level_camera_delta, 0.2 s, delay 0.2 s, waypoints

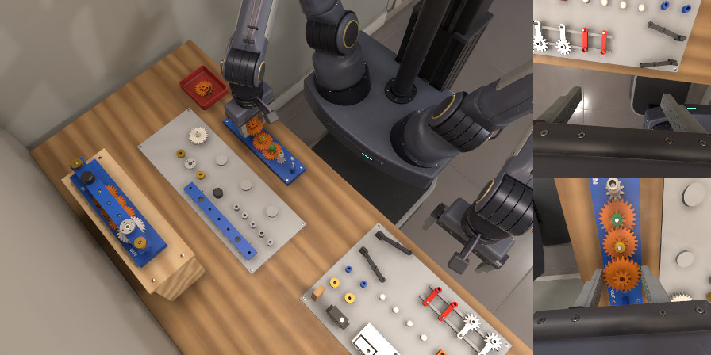R -76 923 553, 0 100 0, -74 0 -67, 50. L 323 821 214, 0 100 0, -70 0 71, 110. Base. Camera 990, -4 91 41, 100 4 0

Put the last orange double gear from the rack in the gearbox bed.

R500502500500500500497 L500500500500500500500
